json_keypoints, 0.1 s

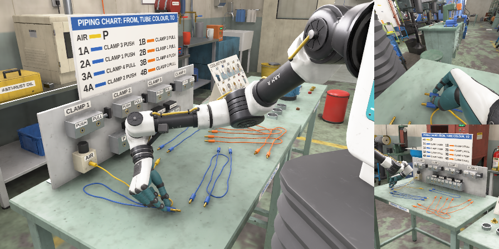R 306 -369 32, -49 42 -76, 65 76 0, 0, tips 14 35 125, 16 55 126, 7 44 64, -10 43 57, -22 42 51. Base. Camera 430 251 528, -27 -88 -38, -96 29 1
{"arm": {"points": [364.3, -419.9, 123.8, 299.2, -377.1, 32.0, 312.2, -361.8, 32.1], "thumb": [14.3, 35.0, 124.7], "index": [16.1, 55.2, 125.6], "middle": [6.8, 44.4, 63.8], "ring": [-10.3, 42.8, 56.7], "little": [-21.8, 41.6, 51.1]}, "base": [0.0, 0.0, 0.000]}

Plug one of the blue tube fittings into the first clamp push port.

{"arm": {"points": [356.4, -426.0, 125.3, 289.6, -385.6, 33.5, 302.0, -369.9, 33.6], "thumb": [15.8, 44.3, 121.8], "index": [17.3, 46.0, 122.4], "middle": [6.8, 44.4, 63.9], "ring": [-10.7, 43.3, 56.2], "little": [-22.1, 41.6, 50.7]}}
